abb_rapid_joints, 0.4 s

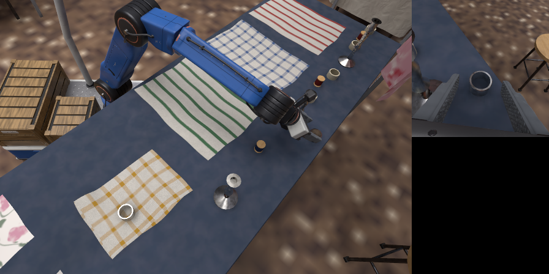R joints 37 25 75 44 50 -65, 1092 -510 58, 75 10 -65, 13 -99 0, 72. Camera 639 -957 791, 8 49 -87, 100 -4 7
MoveAbsJ [37.0,25.1,74.7,43.8,49.9,-64.7], vmax, fine, tool0;
g_MoveTo 72.0;

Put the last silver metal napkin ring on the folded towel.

MoveAbsJ [36.1,27.0,74.6,44.5,47.9,-65.5], vmax, fine, tool0;
